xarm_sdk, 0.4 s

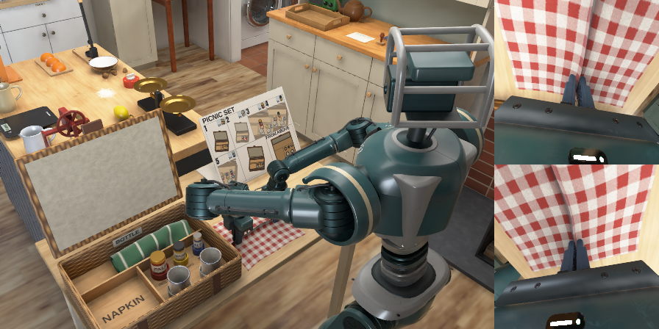R 439 27 13, 0 1 -100, 100 -3 0, 3. L 439 194 13, 0 0 -100, -100 0 0, 6. Base. Camera -393 827 1102, 63 -50 -60, -62 -78 1
right.set_servo_cartesian([438.9, 27.3, 13.2, 179.9, -0.4, 88.4])
right.set_gripper_position(22)
left.set_servo_cartesian([438.7, 194.0, 13.1, -179.8, -0.2, -90.2])
left.set_gripper_position(49)
base.move(0.0, 0.0, 0.0)

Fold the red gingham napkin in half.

right.set_servo_cartesian([439.5, 26.7, 23.2, 180.0, -0.4, 88.3])
right.set_gripper_position(0)
left.set_servo_cartesian([439.5, 195.0, 23.2, -179.7, -0.3, -90.3])
left.set_gripper_position(10)
base.move(0.1, 0.0, 0.0)
